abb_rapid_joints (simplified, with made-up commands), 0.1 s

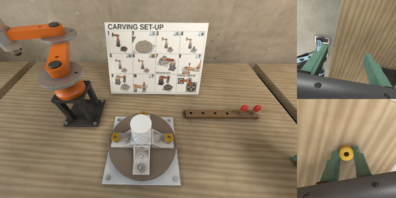R joints 113 102 -97 124 -98 77 -97, 320 -497 21, 0 -1 -100, -86 -50 0, 25. L joints 106 113 -56 132 -72 101 -68, 262 480 207, 1 1 -100, 100 -2 1, 68. Torso joints 352. Base. Head 0 50. Camera 210 0 468, 64 0 -77, 0 -100 0
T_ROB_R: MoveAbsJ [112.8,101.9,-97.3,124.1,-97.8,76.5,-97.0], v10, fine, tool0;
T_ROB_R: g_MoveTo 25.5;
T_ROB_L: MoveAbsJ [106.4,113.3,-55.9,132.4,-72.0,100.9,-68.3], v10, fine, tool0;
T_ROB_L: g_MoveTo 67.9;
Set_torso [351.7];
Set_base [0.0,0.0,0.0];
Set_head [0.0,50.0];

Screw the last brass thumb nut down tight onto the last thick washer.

T_ROB_R: MoveAbsJ [113.2,101.8,-96.2,125.0,-97.2,77.9,-97.5], v50, fine, tool0;
T_ROB_R: g_MoveTo 0.0;
T_ROB_L: MoveAbsJ [106.4,113.3,-55.9,132.4,-72.1,100.9,-68.4], v10, fine, tool0;
Set_base [0.0,-0.1,0.0];
Set_head [0.1,50.0];
